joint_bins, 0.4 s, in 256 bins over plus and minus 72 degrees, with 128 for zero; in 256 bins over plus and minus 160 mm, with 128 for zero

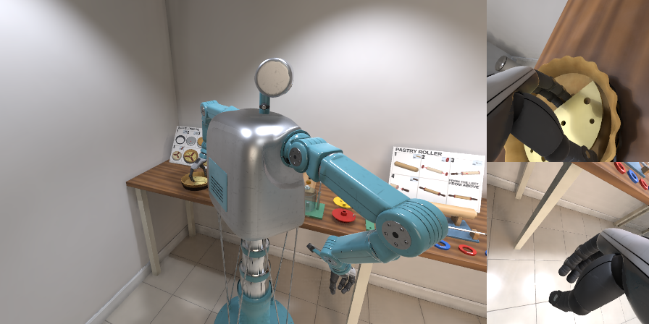R joints 0 85 -82 130 -29 -49 110, 129 -348 859, -18 0 -98, 98 0 -18, 24, tips 15 27 125, 21 67 126, 4 67 125. L joints 32 99 -114 78 119 -40 148, -44 673 893, 14 2 -99, 98 13 14, 78, tips 15 0 124, 21 -94 125, 4 -94 125. Torso joints 438. Base. Camera -428 -735 1585, 42 82 -38, 89 -46 -1

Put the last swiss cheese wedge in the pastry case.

128 128 128 128 128 128 128 64 128 128 128 128 128 128 128 128 128 148 141 107 136 149 148 101 207 128 128 128 128 128 128 128 128 128 128 128 128 128
